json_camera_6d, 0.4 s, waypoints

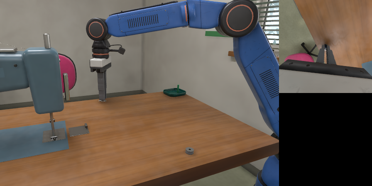R -158 14 856, -2 95 30, -13 30 -95, 9. Camera 299, 2 -95 -30
{"arm": {"position": [-0.158, 0.014, 0.856], "rotation": [0.991, 0.056, -0.121, -0.132, 0.299, -0.945], "gripper": 0.009}}

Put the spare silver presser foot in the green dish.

{"arm": {"position": [-0.120, -0.038, 0.854], "rotation": [0.993, 0.052, -0.104, -0.115, 0.300, -0.947], "gripper": 0.000}}
